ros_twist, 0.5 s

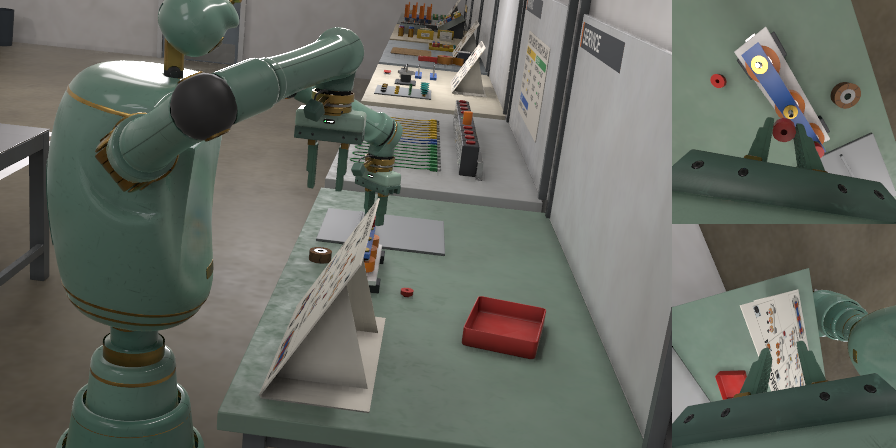R 383 -237 379, 0 0 -100, -100 4 0, 36. L 462 378 141, 1 1 -100, -69 73 0, 29. Base. Camera 489 -1731 769, -5 95 -30, 99 8 9

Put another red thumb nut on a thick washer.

right_twist: {linear: {x: 0.000, y: 0.000, z: 0.000}, angular: {x: 0.00, y: 0.00, z: 0.00}}
right_gripper: {position: 0.036}
left_twist: {linear: {x: -0.018, y: 0.001, z: -0.031}, angular: {x: 0.00, y: 0.01, z: 0.33}}
left_gripper: {position: 0.019}
cmd_vel: {linear: {x: 0.000, y: 0.000}, angular: {z: 0.000}}
